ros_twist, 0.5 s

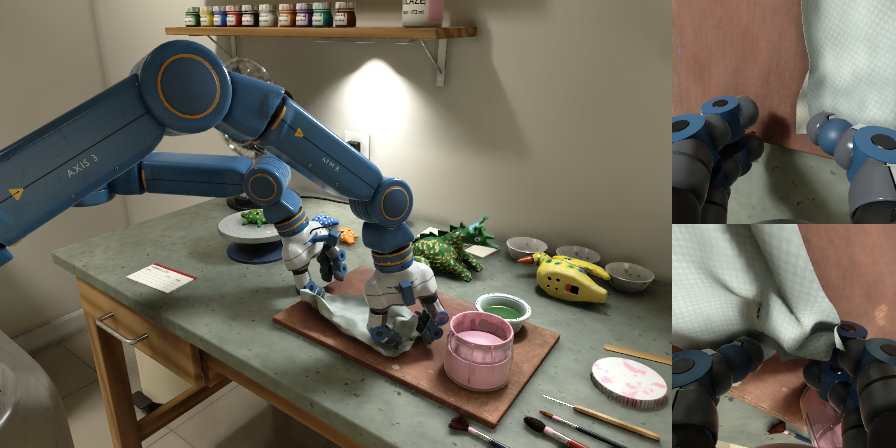R 575 -399 38, 10 -21 -97, 77 -61 21, 27, tips 0 -25 113, 15 25 116, -15 25 116. L 618 -189 42, 29 -30 -91, -95 -17 -25, 30, tips 0 27 116, 15 -25 117, -15 -26 118. Camera -23 -741 491, 72 59 -37, 63 -78 -1

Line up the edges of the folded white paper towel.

right_twist: {linear: {x: 0.000, y: 0.000, z: -0.008}, angular: {x: 0.22, y: 0.28, z: -0.01}}
right_gripper: {position: 0.021}
right_thumb: {thumb_x: 0.000, thumb_y: 0.005, thumb_z: 0.000}
right_index: {index_x: 0.000, index_y: -0.005, index_z: -0.001}
right_middle: {middle_x: 0.000, middle_y: -0.002, middle_z: 0.000}
left_twist: {linear: {x: 0.000, y: 0.000, z: 0.000}, angular: {x: 0.00, y: 0.00, z: 0.00}}
left_gripper: {position: 0.032}
left_thumb: {thumb_x: 0.000, thumb_y: 0.000, thumb_z: 0.000}
left_index: {index_x: 0.000, index_y: 0.000, index_z: 0.000}
left_middle: {middle_x: 0.000, middle_y: 0.000, middle_z: 0.000}
